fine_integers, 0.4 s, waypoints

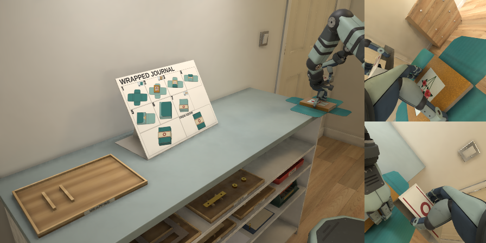R 452 -190 977, 0 0 -100, 100 0 0, 44, tips 13 10 104, 17 71 105, 4 62 105, -10 65 102. L 405 -96 876, 1 0 -100, -3 100 -1, 81, tips 13 18 99, 17 -95 101, 3 -95 102, -11 -96 99. Base. Camera -174 1372 1397, 68 -61 -40, -67 -75 0
45151,-18995,97704,-22173,-22241,-62,4430,1276,954,10434,1738,7107,10504,380,6180,10490,-1035,6521,10206,40545,-9611,87577,-473,31323,-80,8060,1257,1791,9923,1747,-9539,10062,339,-9524,10239,-1066,-9574,9947,0,0,0

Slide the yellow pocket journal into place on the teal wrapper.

47409,-19192,97744,-22119,-22289,-64,2914,1280,1552,10424,1728,6978,10510,343,5912,10481,-1030,6457,10203,40420,-9634,87513,-415,31337,-61,8060,1251,-110,10428,1757,-8062,10526,318,-8816,10323,-1034,-9316,10044,-6,-17,0
